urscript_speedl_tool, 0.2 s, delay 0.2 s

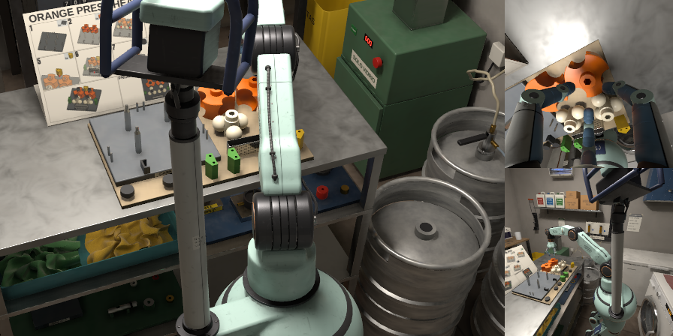R 70 1307 1789, 0 100 -1, 84 -1 -55, 47, tips 0 -32 147, 27 16 146, -28 16 146. Base. Camera 1444, 3 69 73, 100 -4 0

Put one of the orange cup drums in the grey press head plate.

speedl(in_tool([-0.001, 0.003, 0.009, 0.00, 0.00, 0.00]), a=5)
rq_move(169)
set_thumb([0.000, 0.000, 0.000])
set_index([0.000, 0.000, 0.000])
set_middle([0.000, 0.000, 0.000])
set_base([0.000, 0.000, 0.00])
